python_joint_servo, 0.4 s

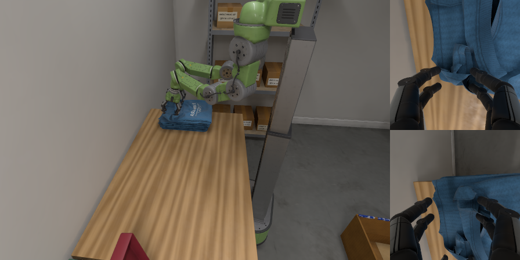R joints -1 -1 51 45 153 98 -41, 596 -174 115, 23 5 -97, -95 -21 -24, 86, tips 18 -51 147, 18 51 147, -18 51 147, -18 -52 147. L joints -28 3 45 47 23 -103 73, 554 -6 115, 22 5 -97, -95 -23 -23, 55, tips 18 36 147, 18 -35 147, -18 -36 147, -18 37 147. Torso joints 832. Base. Camera -25 1089 868, 28 -76 -59, -94 -35 0
right.servo_j([-0.025, -0.022, 0.896, 0.788, 2.664, 1.712, -0.715])
right.gripper.move(0.086)
right.move_thumb(0.018, -0.051, 0.147)
right.move_index(0.018, 0.051, 0.147)
right.move_middle(-0.018, 0.051, 0.147)
right.move_ring(-0.018, -0.052, 0.147)
left.servo_j([-0.480, 0.060, 0.792, 0.818, 0.409, -1.799, 1.274])
left.gripper.move(0.055)
left.move_thumb(0.018, 0.036, 0.147)
left.move_index(0.018, -0.035, 0.147)
left.move_middle(-0.018, -0.036, 0.147)
left.move_ring(-0.018, 0.037, 0.147)
torso.move(0.832)
base.move(0.000, 0.000, 0.000)

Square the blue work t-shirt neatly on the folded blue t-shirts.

right.servo_j([-0.007, -0.150, 0.985, 0.893, 2.636, 1.771, -0.698])
right.gripper.move(0.073)
right.move_thumb(0.018, -0.048, 0.147)
right.move_index(0.018, 0.046, 0.147)
right.move_middle(-0.018, 0.045, 0.147)
right.move_ring(-0.018, -0.048, 0.147)
left.servo_j([-0.529, -0.062, 0.890, 0.903, 0.422, -1.872, 1.347])
left.gripper.move(0.056)
